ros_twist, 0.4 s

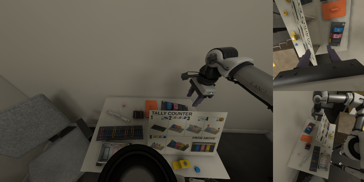R 560 -280 329, 0 0 -100, 100 3 0, 56. Base. Camera 251 2 693, 71 2 -71, 2 -100 0

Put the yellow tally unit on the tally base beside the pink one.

twist: {linear: {x: -0.019, y: 0.000, z: 0.007}, angular: {x: -0.02, y: -0.01, z: 0.01}}
gripper: {position: 0.056}
cmd_vel: {linear: {x: 0.000, y: 0.000}, angular: {z: 0.000}}
